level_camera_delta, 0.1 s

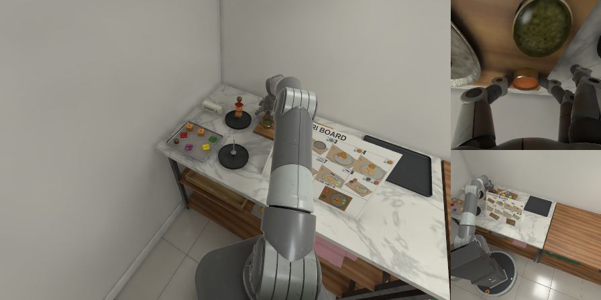R 278 783 917, 19 90 40, -90 0 43, 49, tips 0 -37 176, 30 95 177, 0 35 178, -30 95 176. Base. Camera 828, 0 77 64, 100 0 0

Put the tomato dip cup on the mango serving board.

R500500500500500500485t500504499i500500500m500494499r500500500 B500500500
